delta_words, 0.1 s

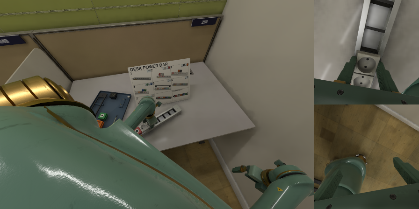R 436 623 -11, 0 100 0, 80 0 -60, 110. L -47 627 283, 0 100 -1, 55 0 -84, 43. Base. Head 37 56. Camera 1425, 0 82 57, 100 0 0

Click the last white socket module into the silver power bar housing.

R away 1 tipaway 0 L left 1 down 6 tipaway 0 close 10 B500500500
